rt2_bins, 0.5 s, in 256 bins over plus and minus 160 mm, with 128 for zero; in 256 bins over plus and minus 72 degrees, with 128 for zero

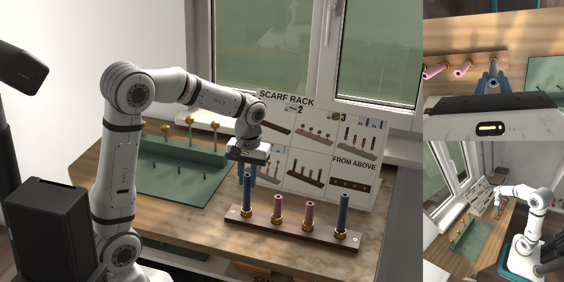R 401 -236 136, 0 0 -100, 1 100 0, 23. Base. Camera -860 -609 1038, 81 31 -51, 35 -94 -1

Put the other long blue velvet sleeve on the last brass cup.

0 128 128 128 128 128 128 149 128 128 128
